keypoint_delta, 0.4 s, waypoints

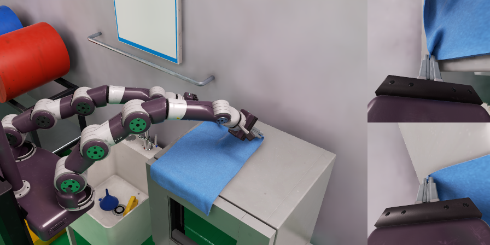R 264 850 1088, 67 66 32, -53 74 -41, 3. L 97 857 1233, 92 39 7, -37 91 -20, 3. Camera 2308, 0 59 81, 100 1 0

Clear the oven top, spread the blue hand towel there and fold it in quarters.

R501501500508489505492511493 L501500500494514496505487502
